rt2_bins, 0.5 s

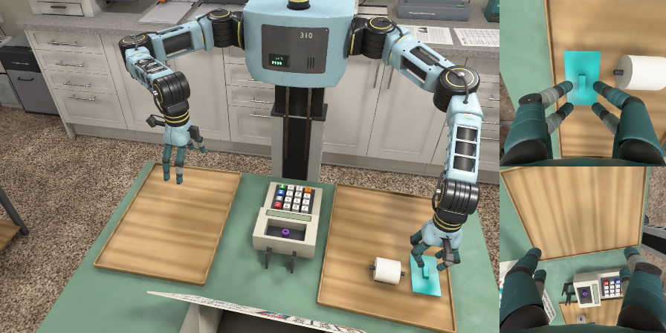R 497 -225 236, 0 0 -100, -99 13 0, 112, tips 19 -66 131, 19 66 131, -19 66 131, -19 -66 131. L 555 424 76, 0 0 -100, 1 -100 0, 27, tips 18 22 131, 19 -22 131, -19 -22 131, -19 22 131. Base. Camera 1225 159 909, -73 -20 -66, -24 97 -4

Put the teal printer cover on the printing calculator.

0 128 128 128 128 128 128 0 128 128 128 128 128 128 128 128 128 128 128 128 128 128 124 127 129 128 192 128 128 128 128 128 128 128 128 128 128 128 128 128 128 128
